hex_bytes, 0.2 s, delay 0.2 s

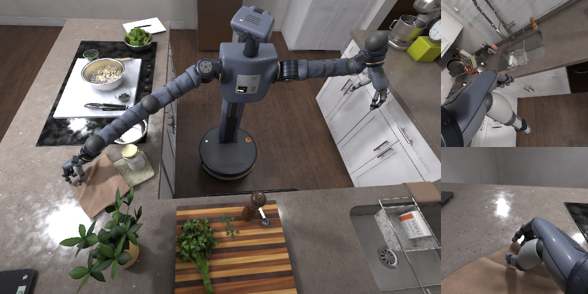R -579 922 364, -8 82 -57, -99 0 14, 16, tips 15 26 124, 15 68 125, 7 44 74, -10 40 66, -21 39 59. L 664 620 666, 0 100 0, -50 0 87, 96, tips 15 12 123, 21 -106 124, 4 -106 125, -13 -107 122, -28 -104 102. Camera 965, 6 85 53, 100 -7 0

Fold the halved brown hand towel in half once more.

7E2801836800800800D6B800800800800800800800800800800800800800800800800800800800800800000800800800800800800800800800800800800800800800
